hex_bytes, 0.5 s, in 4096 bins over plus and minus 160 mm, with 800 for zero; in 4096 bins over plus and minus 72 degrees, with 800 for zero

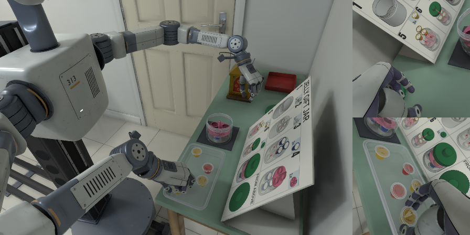R -40 568 383, 2 100 0, 97 -2 25, 32, tips 15 23 124, 24 70 125, 6 71 125, -10 41 61, -21 40 54. L 268 517 779, 0 100 0, -50 0 87, 13, tips 15 -27 124, 15 -66 126, 6 -43 74, -10 -40 66, -21 -39 60. Base. Camera 602, -5 61 79, 100 8 0

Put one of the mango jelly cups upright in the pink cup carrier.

82582E550800800800D1C80080080080080080080080F80A8008008007FC80080F800800800800800800DEE800800800800800800800800800800800800800800800800800800
